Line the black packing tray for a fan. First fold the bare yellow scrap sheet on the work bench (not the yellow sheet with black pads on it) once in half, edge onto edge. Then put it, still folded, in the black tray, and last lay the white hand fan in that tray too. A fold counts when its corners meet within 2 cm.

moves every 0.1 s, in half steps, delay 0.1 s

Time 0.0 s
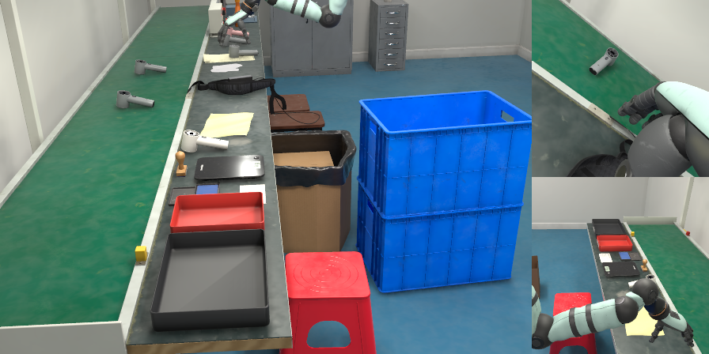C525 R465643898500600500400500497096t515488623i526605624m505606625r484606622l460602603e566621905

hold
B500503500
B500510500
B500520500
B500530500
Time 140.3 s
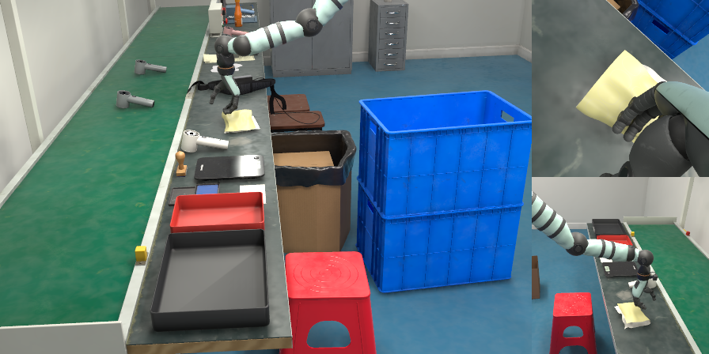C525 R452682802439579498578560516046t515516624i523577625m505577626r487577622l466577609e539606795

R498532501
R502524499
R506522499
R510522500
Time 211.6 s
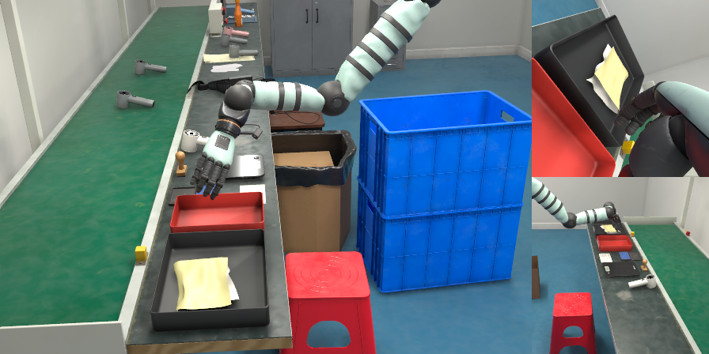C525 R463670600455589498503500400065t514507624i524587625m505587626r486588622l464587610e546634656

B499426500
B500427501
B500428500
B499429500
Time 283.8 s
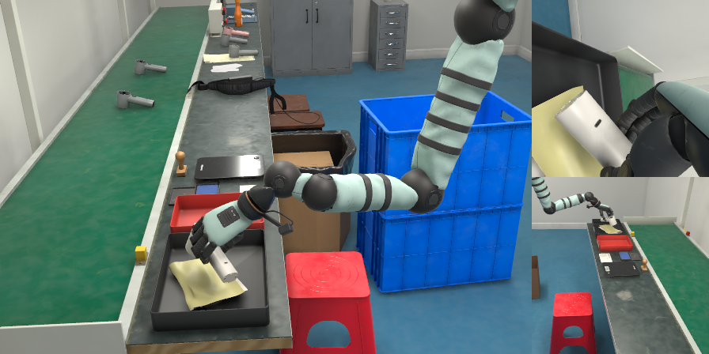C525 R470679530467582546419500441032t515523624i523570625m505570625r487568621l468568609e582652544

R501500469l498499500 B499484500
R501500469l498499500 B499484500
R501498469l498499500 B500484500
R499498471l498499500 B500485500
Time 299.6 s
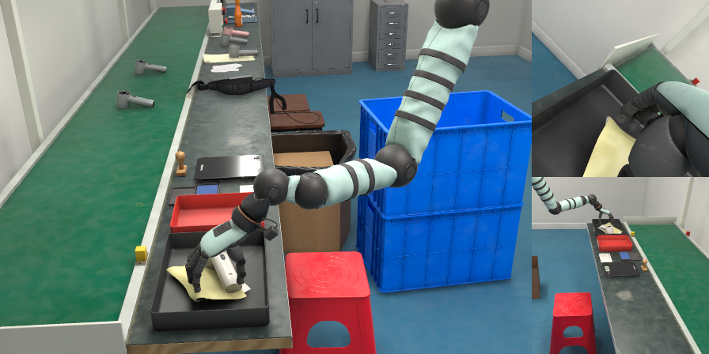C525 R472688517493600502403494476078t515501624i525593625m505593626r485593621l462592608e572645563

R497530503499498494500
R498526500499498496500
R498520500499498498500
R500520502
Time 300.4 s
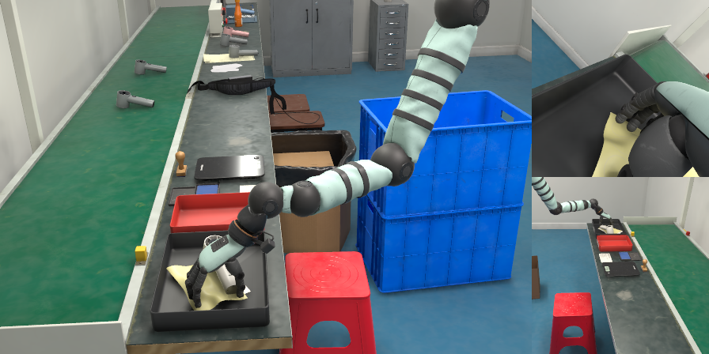C525 R471698517497600501404498473078t515500624i525593625m505593626r485593621l462592608e571645565

hold
hold
R501502502500498500500t500496500i500503500m500504500r500504500l499503499
R503504505502494500500t501492500i501507500m500507500r499508500l499506497
R505504505502492500500t501491499
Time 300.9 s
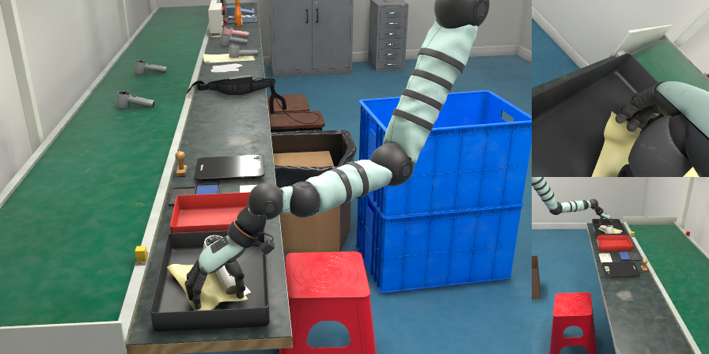C525 R471698517498600501404498473080t515499624i525594626m505594626r485594621l462593608e571645565

R507502506502494500500t500493499m500505499
R507502506502494500500t500495499i500501500
R505502503502494500500
Rm500499500
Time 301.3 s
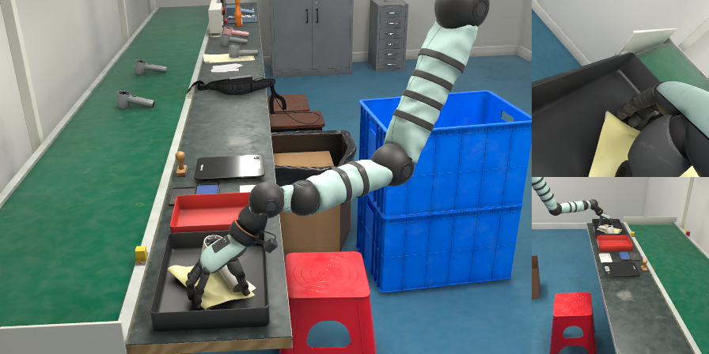C525 R472698518498600502405498468096t515490624i525600625m505601625r484601621l462595607e571646566

Ri500498500r500499500
Rt500511503i500493502m500496501r500496500l500501500
Rt500521504i499489502m500494501r501494500l500499501
Rt500525504i499488501m500493500r501494500l500498501
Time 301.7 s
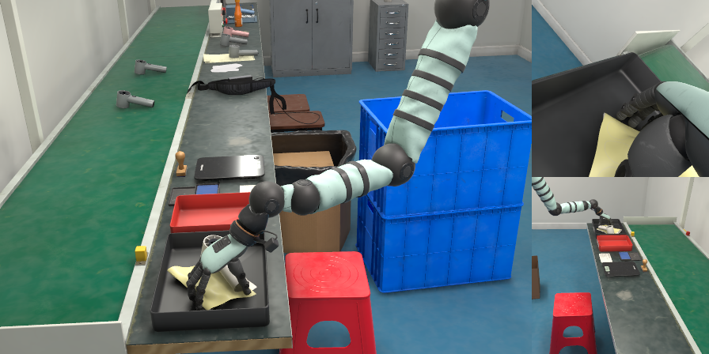C525 R473698518497600503406499467094t516490624i525598626m505600625r485599621l462595607e572646567

Rt500511502i500496500m500496500l501497501
Rt500496499i500504499m500500499r500496500l501498501
Rt500489498i501507499m500502500l501497501
hold
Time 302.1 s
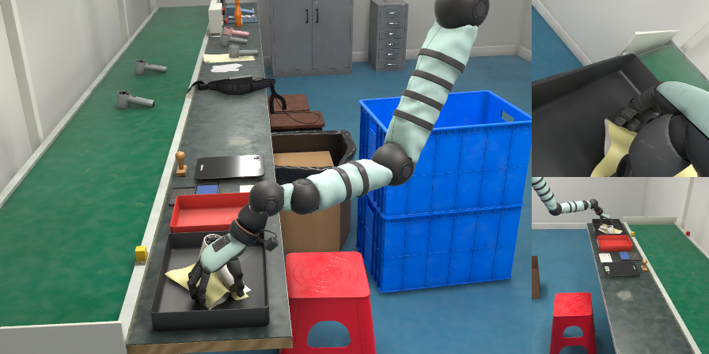C525 R472698518498600503406499467074t515503627i524591627m505594625r485593621l463592608e571646567

Ri500502499
hold
R501500502
R501488502
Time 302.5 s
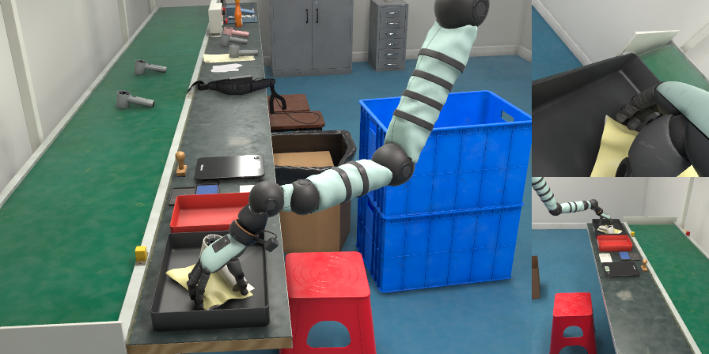C525 R472698518497600503406499466086t514494625i525595626m505596625r485591621l463589609e571646567

R502476500
R500470498t500499500i500505500m500505500r499508500l498509496
R499470498
R498470500r499508500
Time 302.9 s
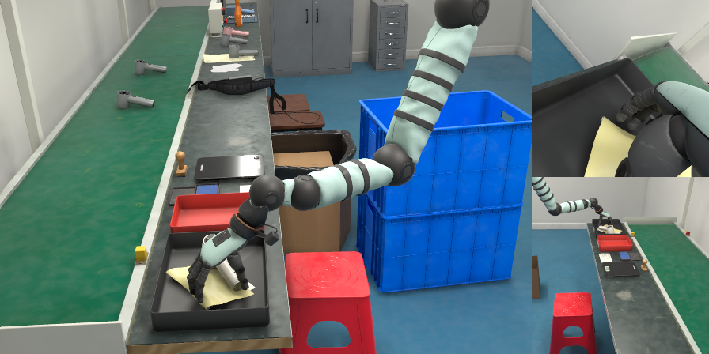C525 R473694518497600503406498467089t515493625i525597626m505597626r485593621l463592608e572646567

R498472500i500501500
R500484500
hold
hold
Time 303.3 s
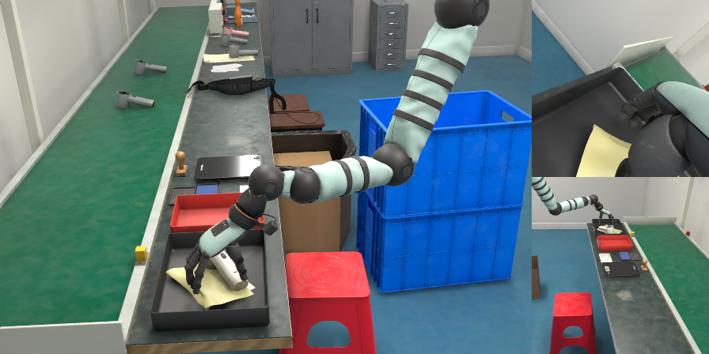C525 R473689518497600503406498467093t515493625i525601625m505601625r484601621l461598605e571646566

R500500500500500502500t500499500r500499500l501496502
R506498501494498507500t500503500i500496500m500497500r500496500l502491504
R514498501491498510500t500507500i499493500m500493500r501492500
R512500503t500510500i499491500m500490500r501494500
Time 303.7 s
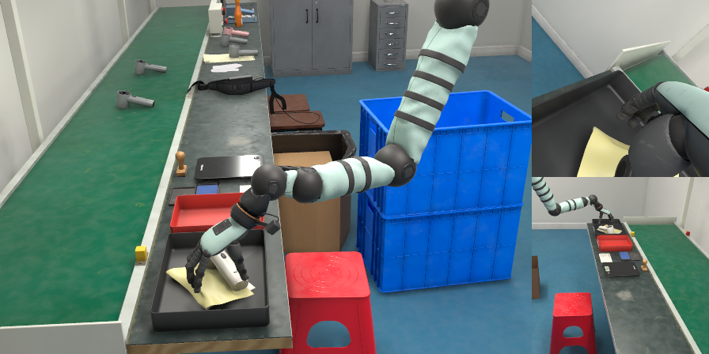C525 R473688518494600500406494466090t515494625i525598626m505599625r485598621l462592608e573647567

R504498499t500507499i500496500m500495500r501494500
Rt500500499i500496500m500496500r500496500
Rt500501500
Rt500503500i500499500m500499500
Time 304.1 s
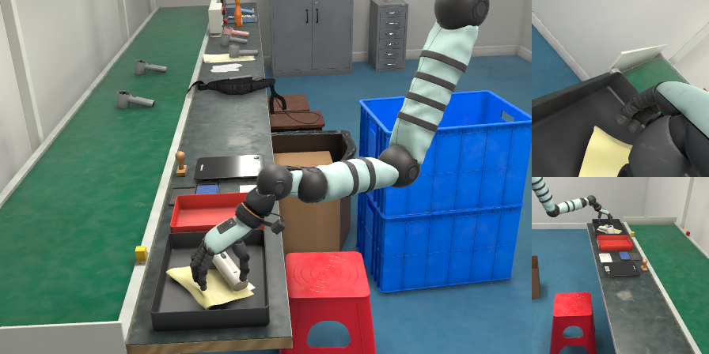C525 R474688519492600499406492466074t515502624i524590626m505591625r485591621l463589609e575648569

Rt501512500i500496500m500498499
Rt500501500i500499500m500499500
hold
Ri500502500
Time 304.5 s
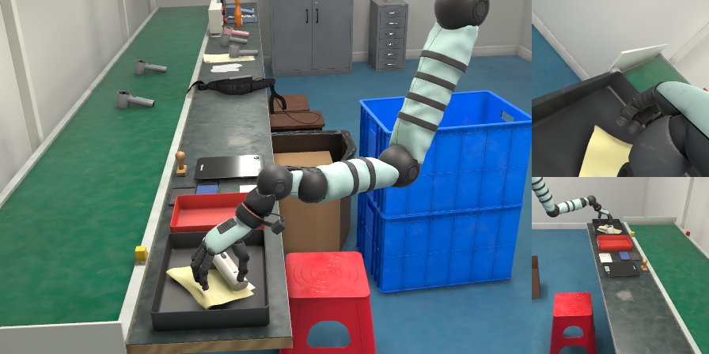C525 R474688519492600499406492466066t515507625i524588626m505589625r485590621l463589609e575648569

Ri500501500
R500502500500498500500
R499512496503492497500
R499524494504488493500
R499524496502488492500
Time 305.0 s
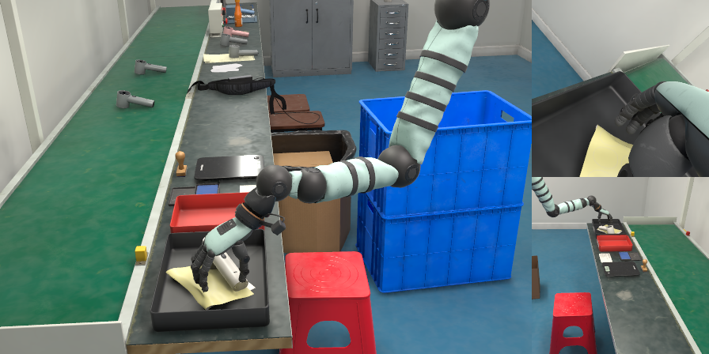C525 R474689518493600500407493463070t515504625i524589626m505589625r485590621l463589609e575648569

R502522500501492494500
R504520501
R504520501500500498500
R505518505500500498500
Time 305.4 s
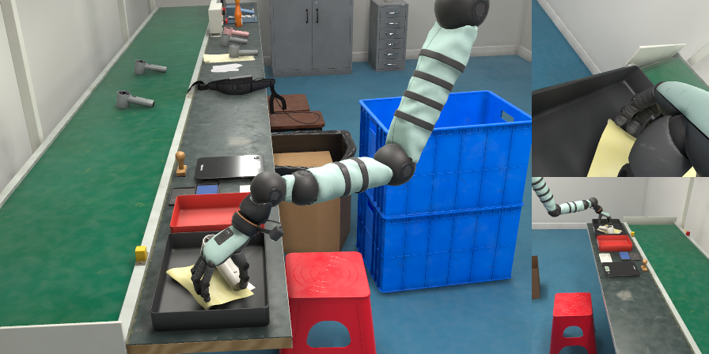C525 R475694518497600501409498458070t515504625i524589626m505589625r485590621l463589609e573647569

R505516505
R505516505500500498500
R503514503
R501506502
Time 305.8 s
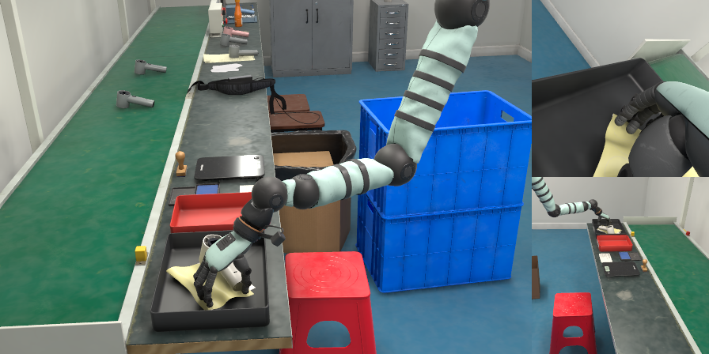C525 R476698519499600501409499458070t515504625i524589626m505589625r485590621l463589609e573648570

hold
Rm500501500
hold
Rt500498500i500502500m500503500r500502500l500502499
R503506503500496500500t500496500i500503500m500505500r500503500l499503499
R503506505500492500500l500502499
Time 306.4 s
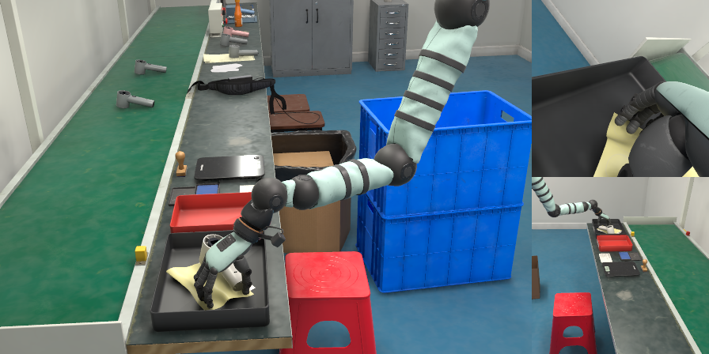C525 R476698519499600501409499458071t515504625i524590626m505590625r485591621l463590609e573648570

R504506507500492498500t500496499m500504500
R504506507500492500500t500496499
Rl500499501
R503504503t499500500
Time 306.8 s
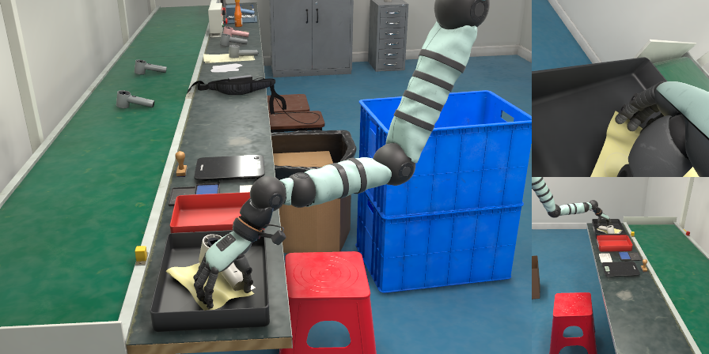C525 R476698520499600501412499452078t515500624i525592626m505594625r485593621l463591608e573648572

Rl500499500
Rm500500501l500501500
Rt499499501i500502500m500501501r500501500l499503499
R503504503500496498500t500497501i500503500m500503501r500503500l499503499
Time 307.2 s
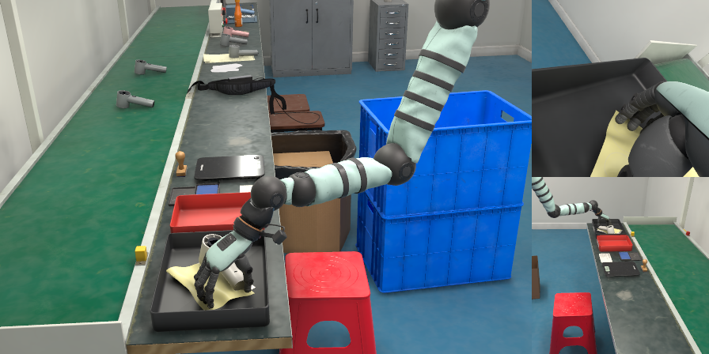C525 R476698520498600501412499452078t515500624i525592626m505595625r485593621l463591608e573648572

R503504505500494498500t500496500m500504500l499502499
R503506505500494500500
R503506505500496500500i500501500
hold
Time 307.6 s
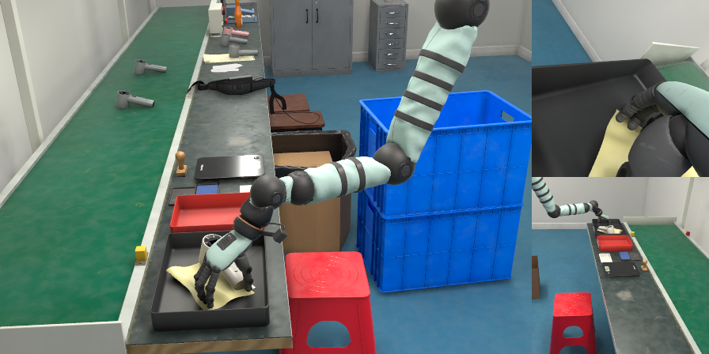C525 R476698520498600501414499449083t515498625i525595626m505596625r485596621l462592608e573648573

hold
hold
hold
R502500500514500501500t499497499
R502496499522502501500m500501500
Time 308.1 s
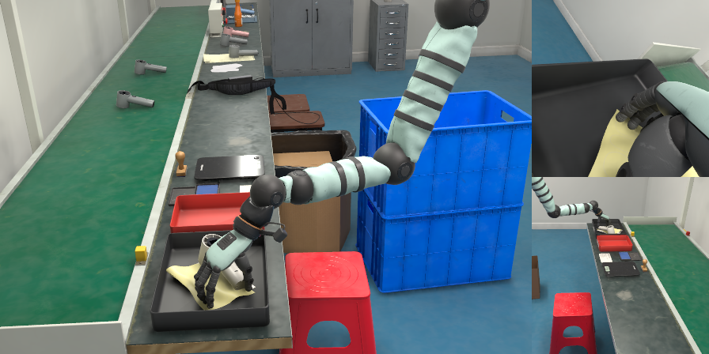C525 R476698521498600502414500449084t515498625i525596626m505597625r485596621l462592608e573648573

R504496493516502500500t499499500
Rt500502500m500499500
Rm500498500
hold
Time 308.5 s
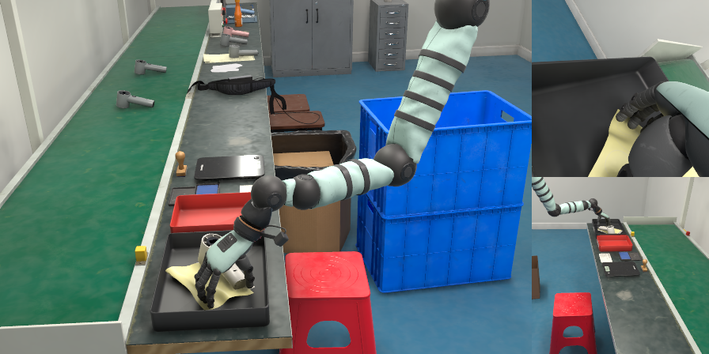C525 R477698520498599512414504450085t515497624i525596626m505598625r485596621l462592608e573647569

Ri500499500
Rt500503500i500498500m500498500r500498500l501497501
R499500498503504497500t500507500i500495500m500495500r501494500
R497498495504510493500m500495500
R498500491503512497500i499494500m500495500r500496500
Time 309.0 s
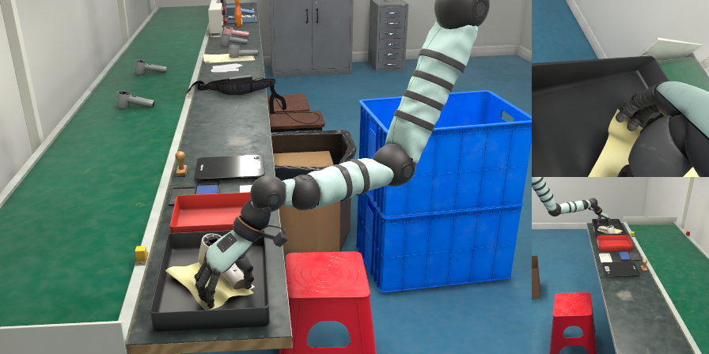C525 R477697520500599513413506452076t515502624i525594625m505593625r485592621l464587610e572647568

R499502494502512500500t500504500i500498500m500499500r500496500l500501500
R501502496500508500500t500510500i500496500m500498500r500495500l500499500
R500504500500502502500t500500501i500497500r500500501l500502499
R501506502498500508500t500497500r500502500
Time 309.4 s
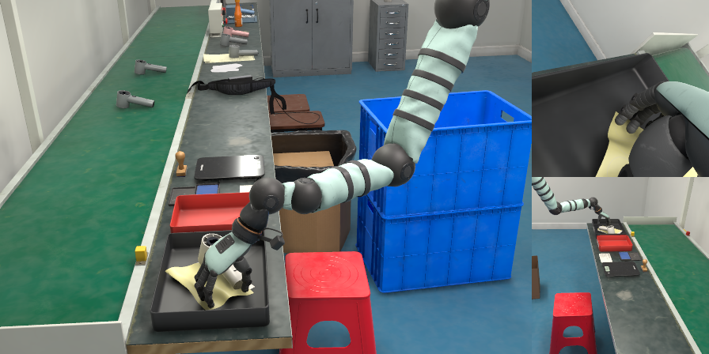C525 R476697519501599513409507458065t515510624i524589625m505590625r486587621l464586610e571645565

R504510501495500511500l500501500
R506512501495500511500l500501500
R506512501496500509500
R504512501
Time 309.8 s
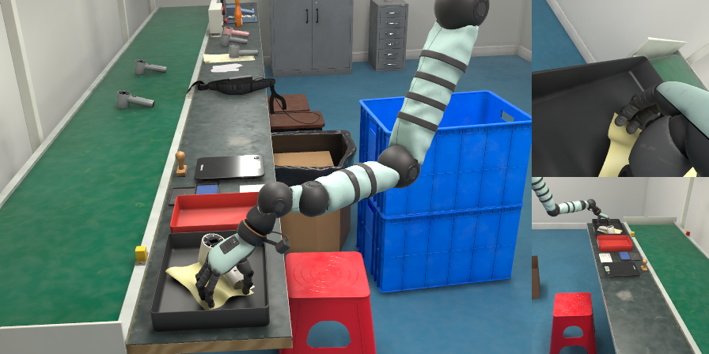C525 R476698519493599510409498458069t514505624i524588625m505589625r485589621l463588609e575648567

R503512503
Rt502501501i500501500
hold
Rm500501500r500501500l500502499
R506512508498492501500t502497501i500504500m500504500r500504500l499505498
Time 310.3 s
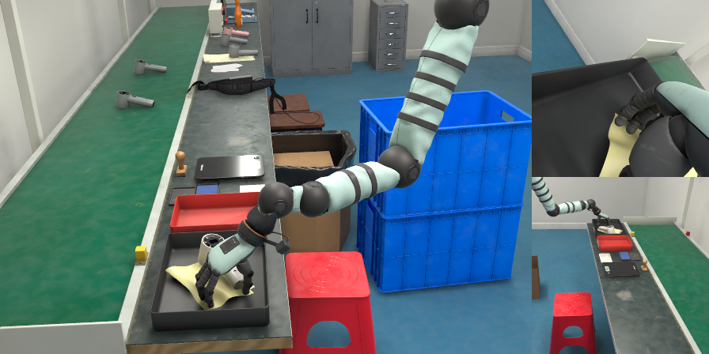C525 R476698519493599510409497458070t514504624i524588625m505589625r485589621l463587610e575648567

R507512512498486501500t503495500i501505500m500505500r500505500l499506498
R509514514500488502500t502494500
R507514512500492502500t500493500i500502500
R508514510i500502500
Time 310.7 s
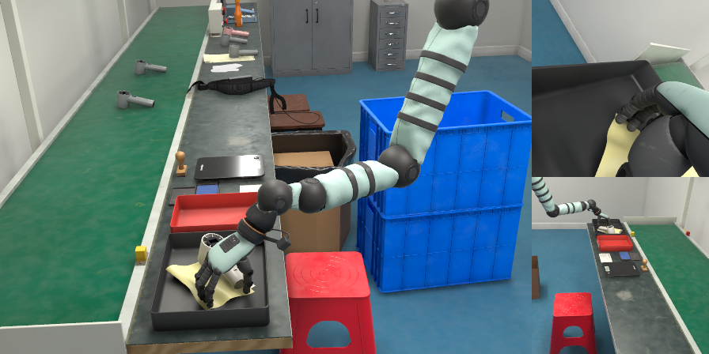C525 R476698519492599509412497452075t517503625i525592625m505594625r485594622l463592608e576649570

Rt499494499m500501500
Ri500499500m500499500r500499500
Rt499502500i500496500r500496500l501497501
Rt500509501i499493501m500497500r501493500l501494502
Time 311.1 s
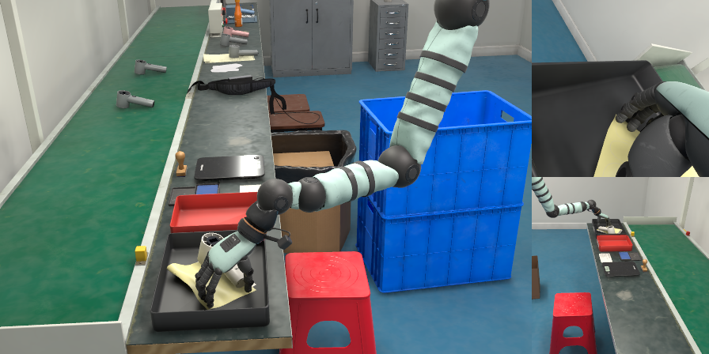C525 R476698520492599509413497451079t516499625i525594625m505593625r485594621l462593608e576649570

Rt500511501m500497500
R505514505500498502500t500507501i500497500r500496500l501496501
Rt500504500i500500499
Rt500503500r500498500
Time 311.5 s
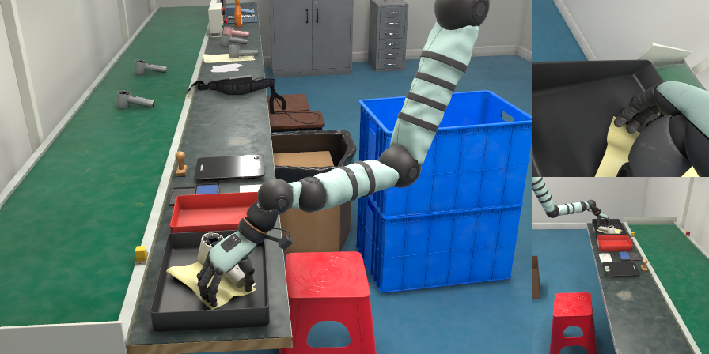C525 R477698520492599509413498450073t515500625i524587626m505590625r486587621l464587610e576649570

Ri500501500r500498500l500499500
R503508505m500499500r500498500l500498500
R503500505
R501490502t500502500r500499500
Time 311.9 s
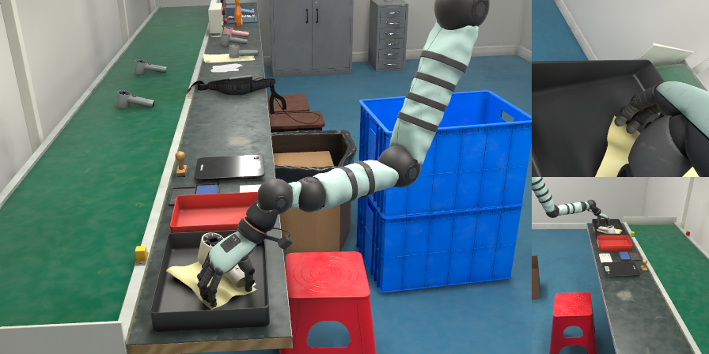C525 R477698520492599509413498450073t515500625i524588626m505589625r486585621l464584610e576649570

R498478500
R497468497t500499500i500504500m500504500r499508500l499506499
R499462498t500497500i501506500m500505500r499510500l498510498
R506464499498500500500
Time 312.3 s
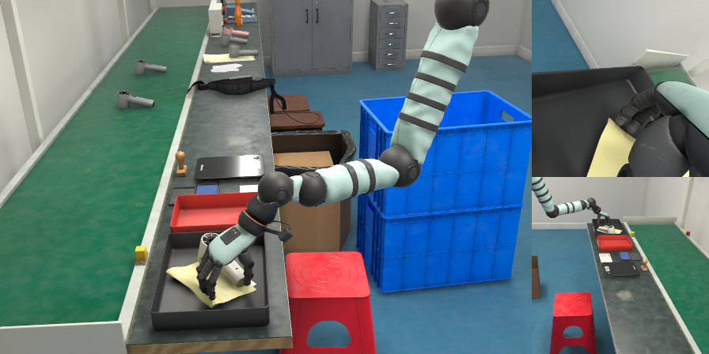C525 R477693520491599508414496450075t515501625i525591626m505591625r485589622l463588609e576649570

R517466498495500497500i500502500m500502500
R528470496493498496500r500501500
R533474498492498498500
R527484498494500499500
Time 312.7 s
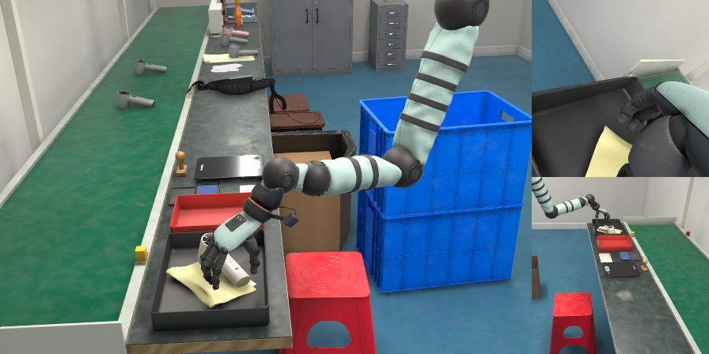C525 R481685519492600504414496449080t515499625i525594626m505594625r485594622l462592608e578650572

R515494499497500497500
hold
R498500500
hold
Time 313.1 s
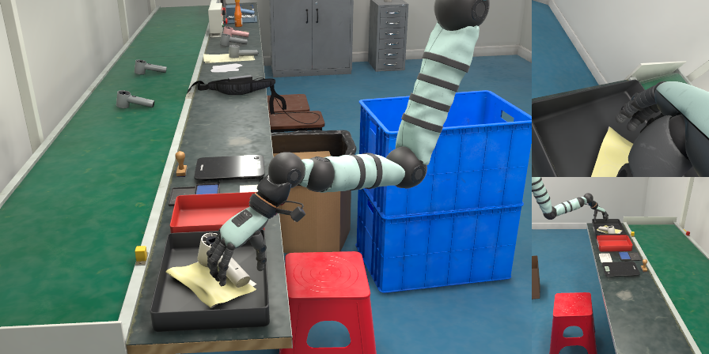C525 R484684519494600502414495449080t515499625i525594626m505594625r485594622l462592608e580651573

hold
R485514501504504501500t500501500i500499500m500498500r500498500l500499500
R471528501508508500500i500501500m500499500
R467530500511510498500t500509501i500496501m500498500r500498500
R472530504511510498500t500501500i500499500
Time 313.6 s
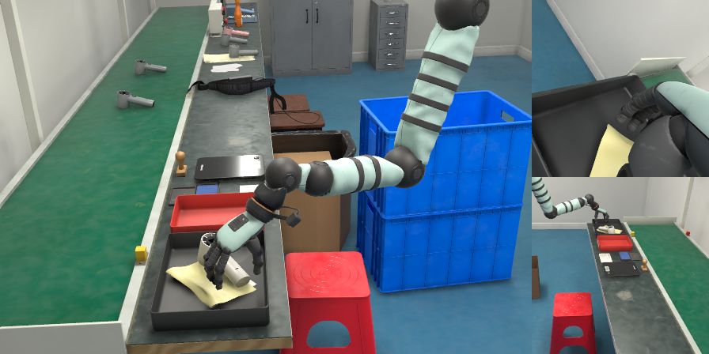C525 R481687519494600505412497452079t515500625i525594626m505593625r485593622l463589609e578650571

R485526503t500501500
R498522501t500510500i500496500m500496500
R503520505502500499500t500499500i500501500m500499500
R503520503t500500499i500499500
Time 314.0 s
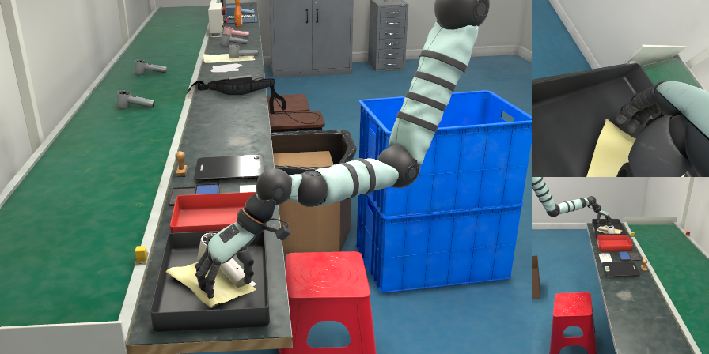C525 R477693520495599510410500456071t515505625i525592626m505591625r485592622l463588609e575648568

R503516503t500494499i500501499m500502500
R506514508500500502500
R508512508
R507512506498500501500
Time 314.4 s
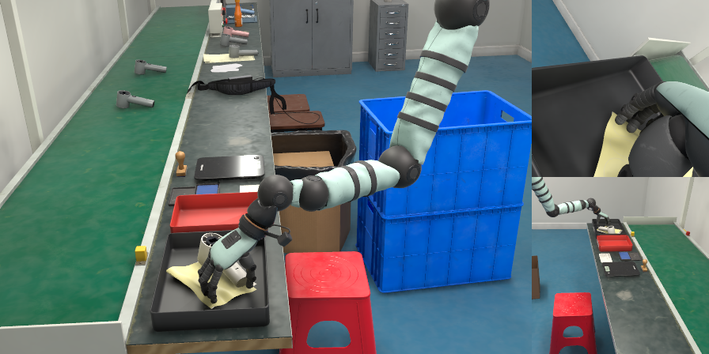C525 R478697521495599511410501456073t515503624i525591625m505592625r485592622l463588609e576649569

R503512503497500503500
R503512503499500504500
hold
hold
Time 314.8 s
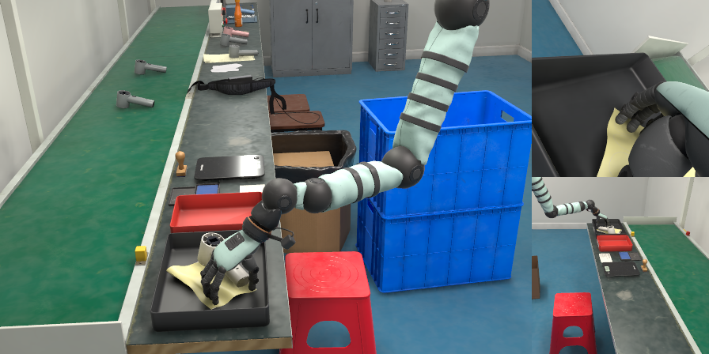C525 R479698522493599509410498456075t515502624i525591625m505592625r485592622l463588609e578650570

R503508503
hold
Rm500501500r500501500l499504499
R503508503500498502500t501496501i500505501m500504500r500504500l499506498
R503508505500496502500t501493500i501508500m500506500r499506500l499507497
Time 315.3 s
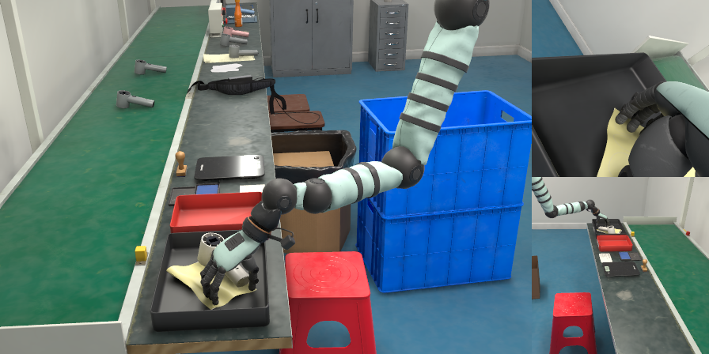C525 R479698522493599510410498455076t515501624i525592625m505592625r485592622l463589609e578650570

R503510505500496500500t501492500i500505500l499506498
R503510505500496500500
R503508505500496502500t500496500
R507508506500494500500i500501500
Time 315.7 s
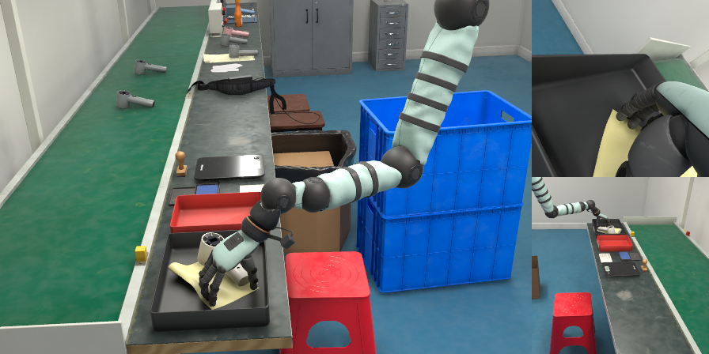C525 R478698522493599509412498453087t516495625i525597626m505598625r485598622l462596606e578650571

R506508508500494500500r500499500
R504508507500496500500t500505501i500497501m500498500r500496500l500498501
R505508505t500513502i500493501m500496500r500495500l501496502
Rt500521502i499489501m500494500
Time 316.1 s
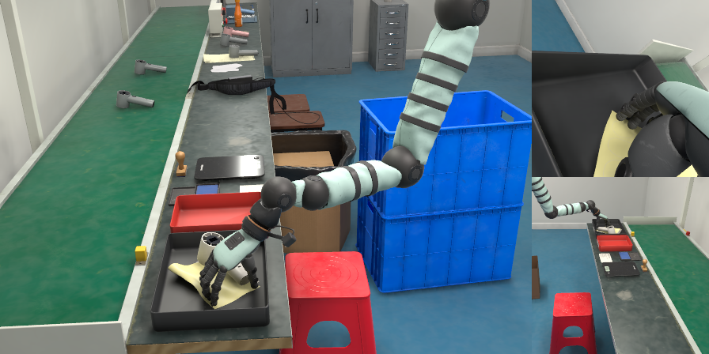C525 R479698523493599509413498450087t516495625i525597626m505597625r485595622l462595607e578650572

Rt500518501m500496500r500498500
Rt501513500i500496500r500498500l500498501
Rt501506500r500497500l501497501
Rt501502500i500501500r500496500
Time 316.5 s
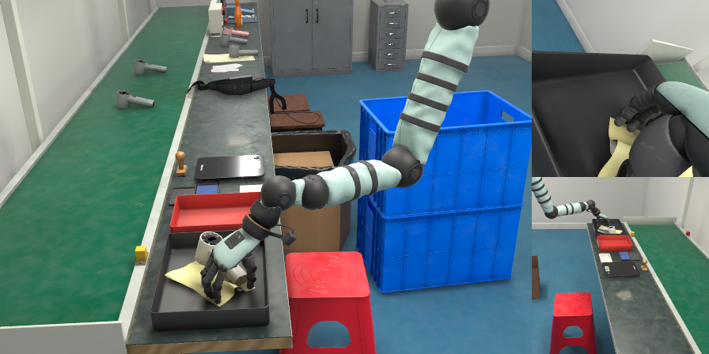C525 R479698523493599509413499450070t514505626i524589626m505592625r485592621l463591608e578650572

Rt501500500l501498501
R503508503t501499499i500502499
R504500501t501498499i500503499m500501500
R502490500m500501500r500498500l500499500
R500476498t500497500m500499500r500497500l500498500
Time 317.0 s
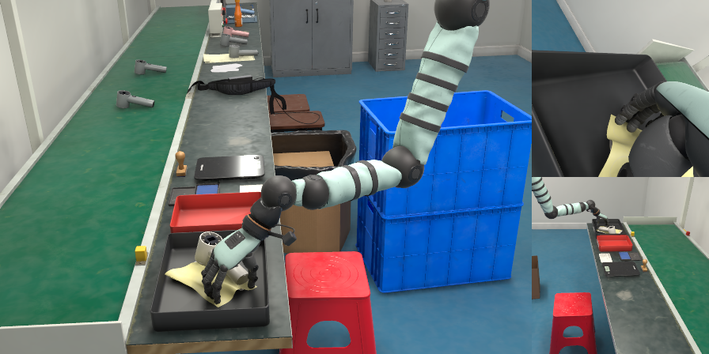C525 R479698523493599509413499450074t515503625i525591626m505592625r485589621l463588609e578650572

R497468497t500495500i500504500m500504500r499508500l498507497
R499462498t500494500i501506500m500505500r499511500l498508497
R502458500498498500500m500505500
R512458503496496499500l499506498
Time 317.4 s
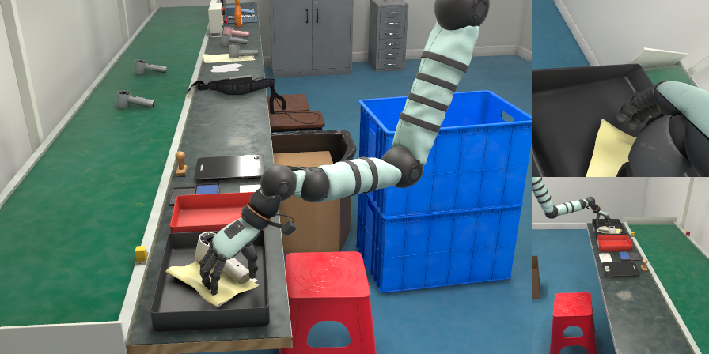C525 R479690523492599509414498450085t515497625i525597626m505597625r485596622l463589609e578650572

R522462509494494499500l499506498
R530466511490494498500l499506498
R530472513490494498500
R519484509494496499500
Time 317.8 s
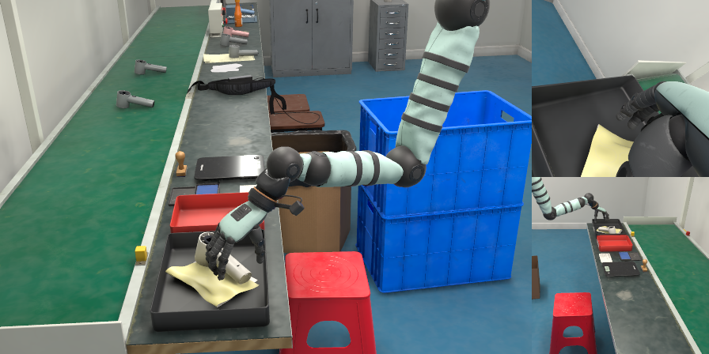C525 R484682524493600503416496446087t515496625i525598626m505598625r485598621l462595607e580651575

hold
hold
hold
R498500510505496503500i500498500m500498500r500497500l501498501
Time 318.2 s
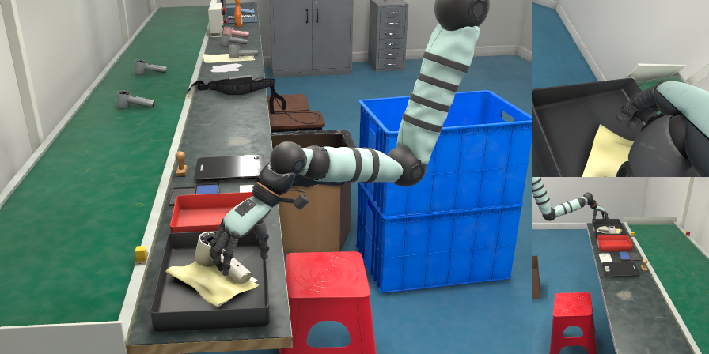C525 R486681525493600501416495445087t515496625i525598626m505598625r485598621l462595607e581652577

R493498519511492507500t500504500i500495500m500495500r501494500l501495502
R489498528516488510500t500508500i499492500m500491500r501491500l502492502
R484496533522484513500t500510500i499491500m500490500r501490500l501495502
R483496535523484516500t500509500i500496500m500495500r500495500l501497500
